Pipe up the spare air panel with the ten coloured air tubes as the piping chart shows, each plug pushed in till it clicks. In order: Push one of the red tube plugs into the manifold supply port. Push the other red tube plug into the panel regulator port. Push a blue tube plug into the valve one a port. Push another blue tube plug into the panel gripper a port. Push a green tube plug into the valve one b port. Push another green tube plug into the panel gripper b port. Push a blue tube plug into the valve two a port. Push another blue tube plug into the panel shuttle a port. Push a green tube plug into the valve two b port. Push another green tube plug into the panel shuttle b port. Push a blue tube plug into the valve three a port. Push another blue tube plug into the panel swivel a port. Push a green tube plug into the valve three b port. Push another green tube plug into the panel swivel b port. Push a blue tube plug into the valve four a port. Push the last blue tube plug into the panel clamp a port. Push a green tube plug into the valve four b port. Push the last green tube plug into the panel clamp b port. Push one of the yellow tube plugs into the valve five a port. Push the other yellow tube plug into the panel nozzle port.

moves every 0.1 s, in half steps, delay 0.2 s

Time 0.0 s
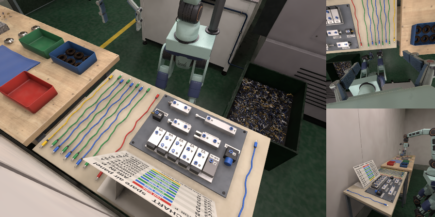C555 R458611431500600500406500533138e530536484

hold
B502502498
B508508493
B516515486
B524522479
B529527474
B532530471
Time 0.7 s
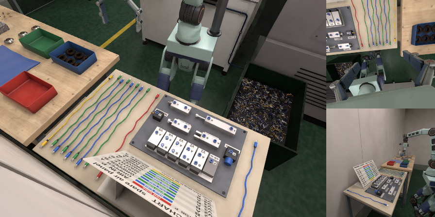C555 R459611426500600500407500537138e533536477

B533531470
B533531470
B530528473
B524523478
B518517484
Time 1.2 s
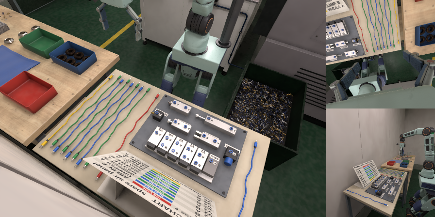C555 R461611413500600500412500547138e539536456

B510509491
hold
hold
hold
hold
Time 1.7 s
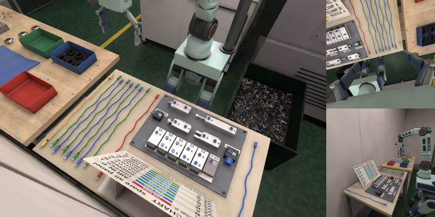C555 R460611411500600500413500549138e540536450

hold
hold
R514526495508500494460
R528556488517502489460
R539582483526502485460
R545592484529502483460
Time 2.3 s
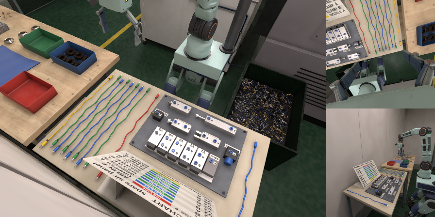C555 R464617410504600506413501550130e539536447

R549600484531502482460
R548600485529502483460
R549598484529502483460
R545594481528502484460
R547594480527502482462
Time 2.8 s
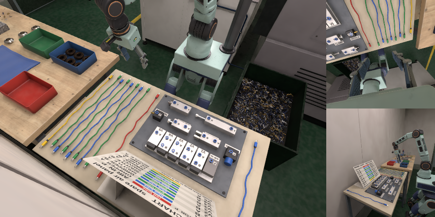C555 R475641406519593531414501551067e529543429

R548594482525502483500
R549596484526502485500
R545592484524502486500
R541586489518502488500
R532574493513502491500
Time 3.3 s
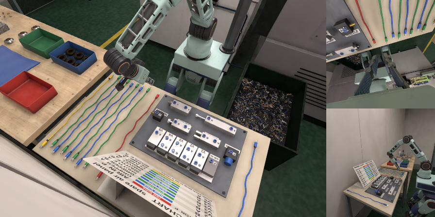C555 R488667402533578553415500553022e520560406

R524560500508502494500
R517548503
R511528505500500500500
hold
hold
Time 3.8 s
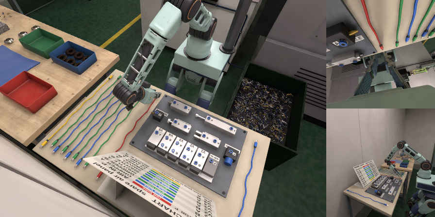C555 R495684401539570560416500554022e516570397

hold
hold
R497522514498494501500
R495544528496486501500
R496548527496488501500
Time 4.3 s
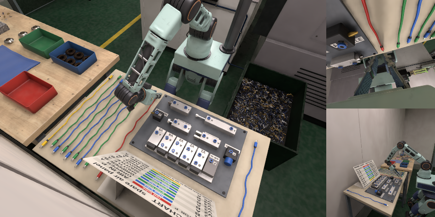C555 R496684401538570560416500554022e516570397

R500538517
R501522509499498503500
hold
hold
R500498500500500500478
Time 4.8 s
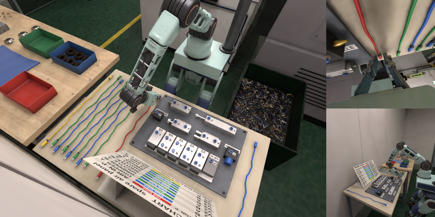C555 R495694406533572561412500548022e515572395

R500500500
hold
hold
hold
hold
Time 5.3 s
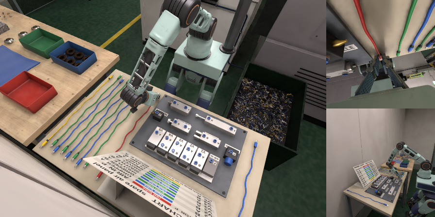C555 R495694407533572561412500548011e515572395

hold
hold
Re513504491
Re527508479
Re534512472
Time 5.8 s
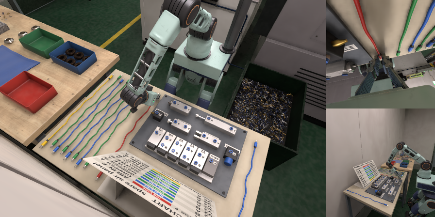C555 R495694407533572561412500548011e516572395

Re536514471
R500498500e535512477
R498476501498500501500e523486502
R499448503494500502500
R499424506483500504500
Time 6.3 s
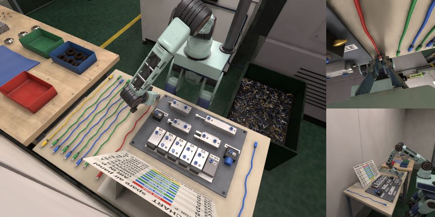C555 R495692406533572561412500548011e524574390

R502410506475498505500
R504402507471498507500
R502398506470498508500
R501398502471498507500
R499398498473498506500
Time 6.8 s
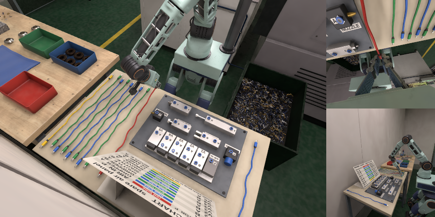C555 R495666407526588540411506545011e533549414

R496398493472498505500
R491400490472496505500
R489402483473496506500
R487400477473496506500
R485402478475496505500
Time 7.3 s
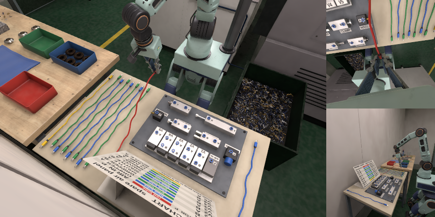C555 R494641405520596517409512541011e543536444

R483402478472496505500
R483406478472496505500
R484406477475494505500
R488418479479496505500
R492438484483498504500
